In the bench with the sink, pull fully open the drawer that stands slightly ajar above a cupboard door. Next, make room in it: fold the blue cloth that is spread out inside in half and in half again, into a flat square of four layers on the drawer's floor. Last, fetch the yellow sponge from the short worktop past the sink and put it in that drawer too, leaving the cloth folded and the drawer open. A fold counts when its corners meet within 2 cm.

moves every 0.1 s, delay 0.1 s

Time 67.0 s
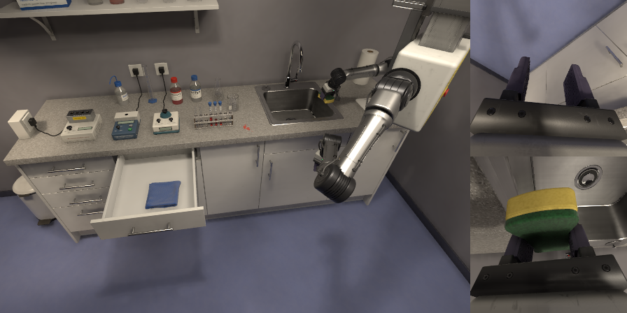C543 R647720624488594533407500464048e733667619 L607730470500600500427500569050e585664394

R491500449499496500500
R496501448499495500500
R500501448500495500500e490514491
R504501448500495500500
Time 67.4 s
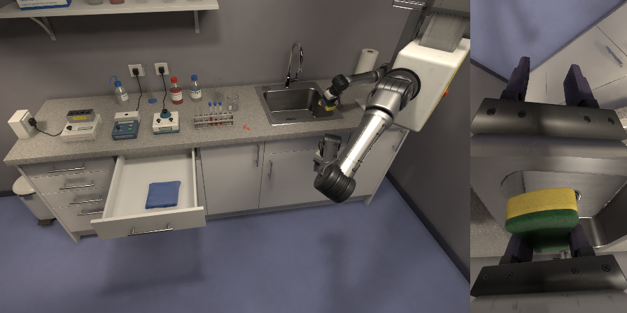C543 R645720602485594531409500458048e729674615 L607730470500600500427500569050e585664394

R507500449500496500500
R511501449499496500500
R514501450500496500500
R517501451500496500500e497516485
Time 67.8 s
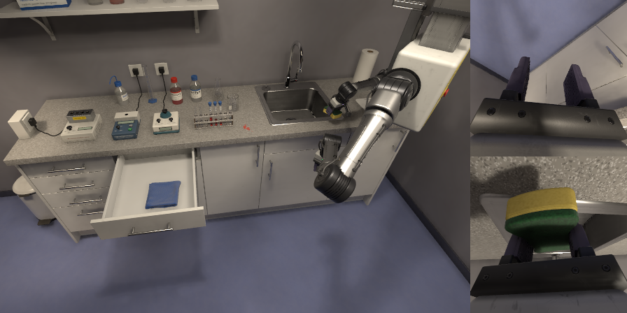C543 R648720584484594530411499454048e727679611 L607730470500600500427500569050e585664394

R519501451500496500500e497516484
R519501452500496499500e496518482
R519501452500496499500e496520478
R519500451500496500500e496521476
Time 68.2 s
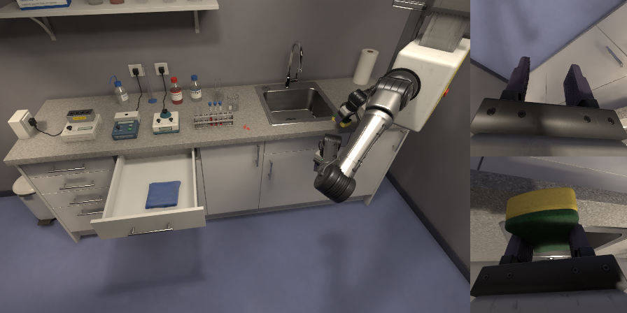C543 R656721564482594530414500449048e726686604 L607730470500600500427500569050e585664394

R519500451500496500500e496521474
R520501452499496500500e496520472
R518501454499496500500e499521468
R515501461500497500500e519526451
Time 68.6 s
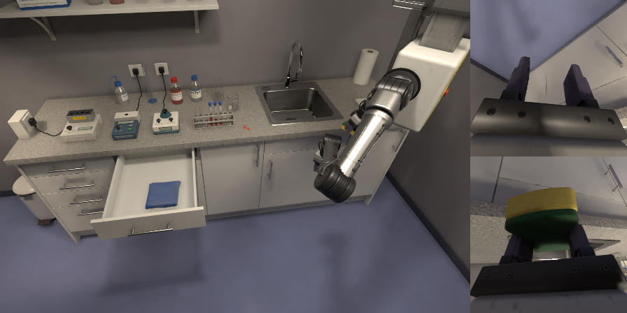C543 R665721542480594528418499443048e724697590 L607730470500600500427500569050e585664394

R512500469500498499500e535525439
R511501476500498499500e534517446
R508501482e522509464
R505500489e513505478
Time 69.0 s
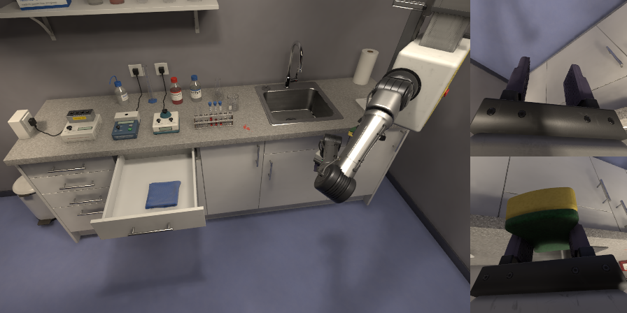C543 R669721531480594527419500441048e734704572 L607730469500600500427500569050e585664394

R502500494e506502489
R501500498
hold
hold
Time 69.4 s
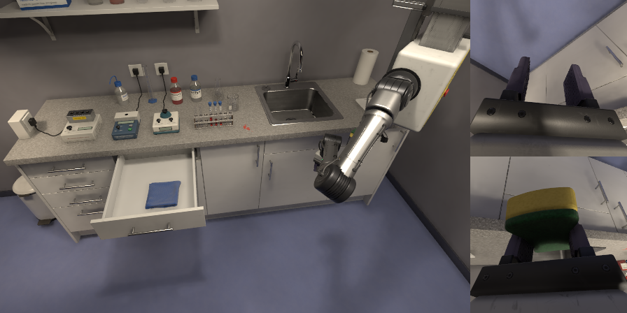C543 R670721529480594528419500441048e738705567 L607730470500600500427500569050e585664394

B500501500
B502502499
B504504499
B506508498
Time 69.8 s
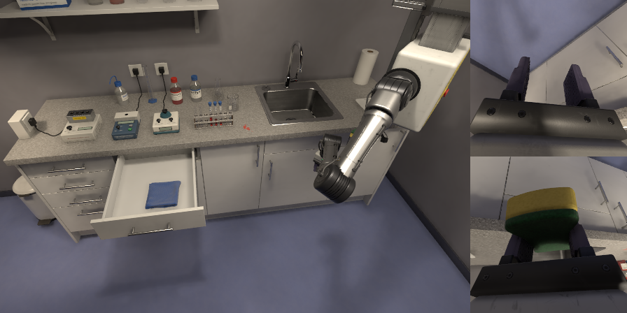C543 R669721529480594527419500441048e737705567 L607730469500600500428500569050e584664394

B509511497
B512514496
B514517495
B516520495
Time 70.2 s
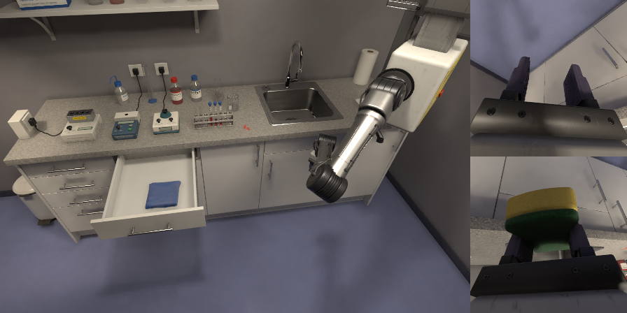C543 R662721528480594528419500442048e731705565 L599730470500600500428500570050e576664394

B518523494
B520526493
B523528492
B525531491
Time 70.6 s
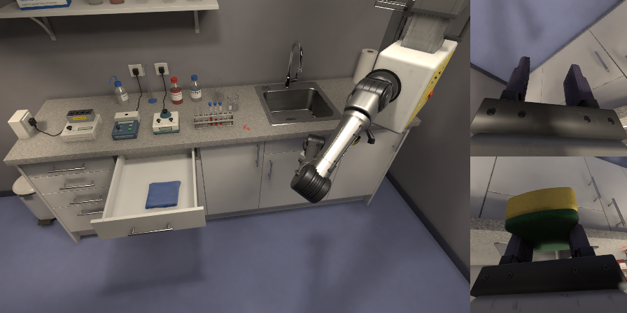C543 R652721527480594528418500443048e723705563 L588730469500600500429500571050e565664393

B526534491
B527537490
B529539490
B532542489
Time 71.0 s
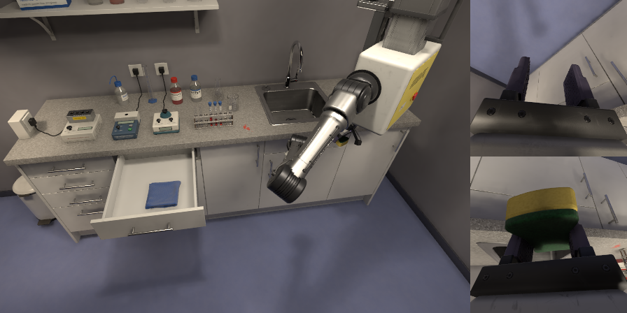C543 R635721524481594529416500445048e707705559 L569730468500600500431500573050e545664394

B533545488
B534548487
B535550487
B536552487
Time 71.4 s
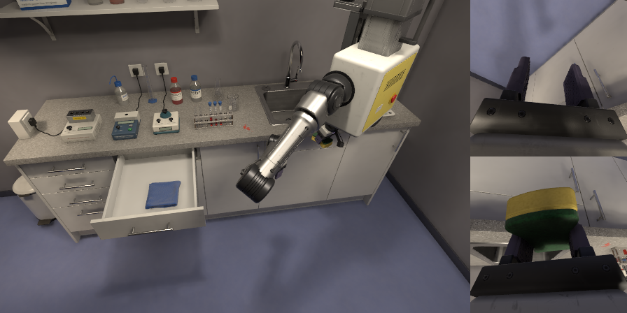C543 R613721521482594529414500448048e687705553 L546730467500600500434500575050e520664394

B537554486
B537557485
B538559485
B539561485
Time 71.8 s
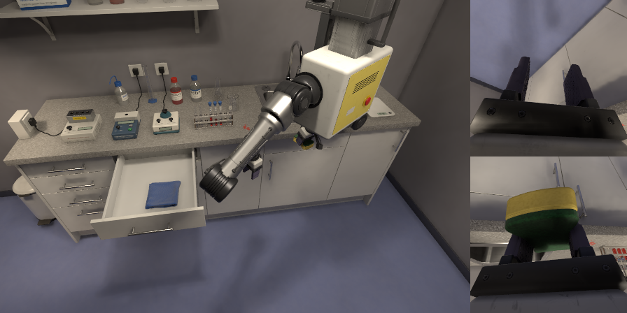C543 R588721518483594530412500452048e663705547 L518730467500600500437500578050e490664394

B539563485
B539565484
B539566484
B538568483
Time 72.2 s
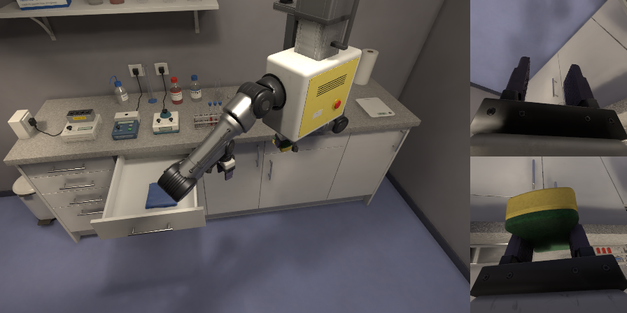C543 R556721513485594531410500456048e629705538 L483730466500600500441500581050e447664395

B538569483
B538570483
B537571483
B536572483
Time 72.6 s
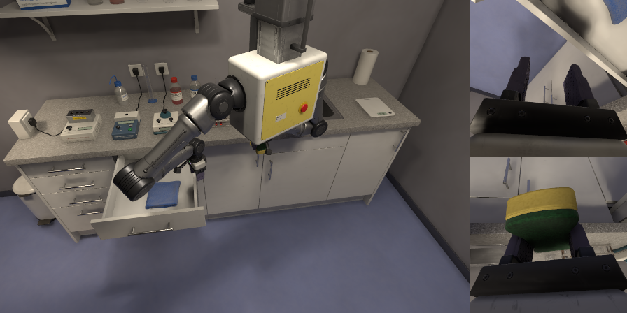C543 R529721509486594531408500460048e607705532 L455730465500600500445500583050e420664396

B536572483
B535572484
B534573483
B532573483
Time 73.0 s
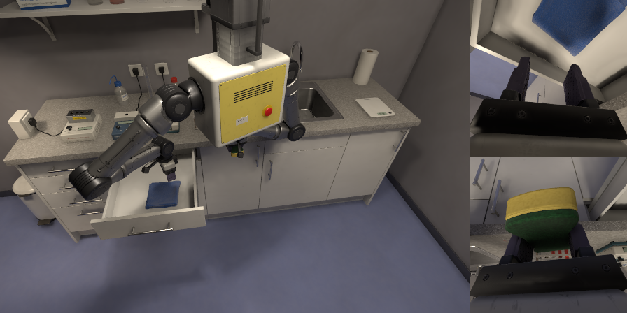C543 R494721504488594532406500465048e570705521 L418730464500600500449500586050e375664397

B531573483
B530572484
B529571484
B528570484
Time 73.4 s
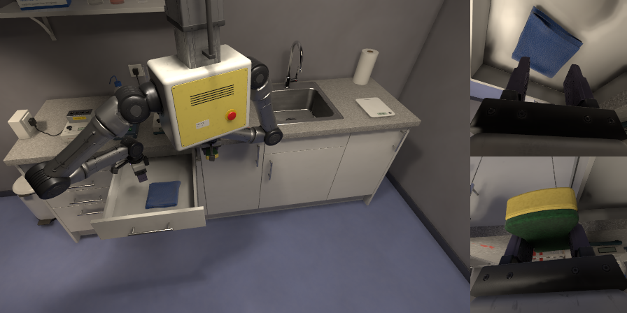C543 R464721499489594533405500470048e540705513 L386730463500600500453500588050e340664398

B526569484
B525568485
B524567485
B522565486
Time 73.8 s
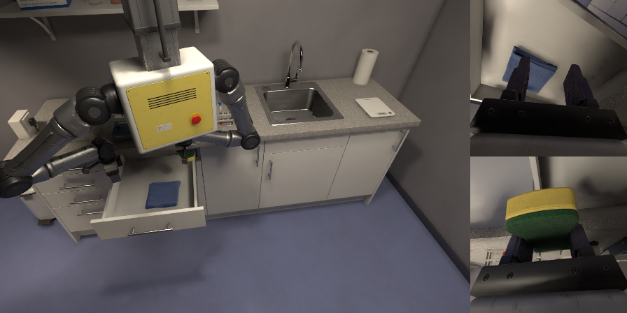C543 R439721495491594533404500474048e520705507 L360730462500600500457500590050e315664399

B520563486
B519561486
B518559487
B517557488
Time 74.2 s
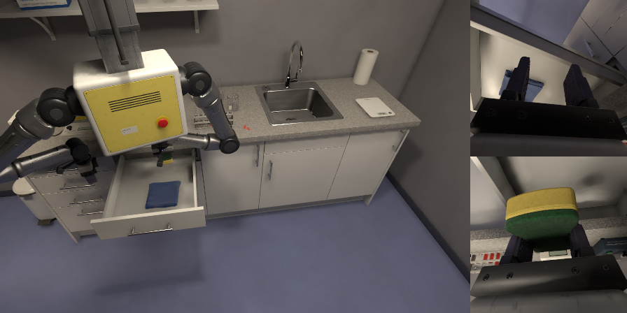C543 R414721491492594533403500478048e494705500 L333730461500600500461500592050e286664400

B516554488
B514551488
B513548489
B512545490
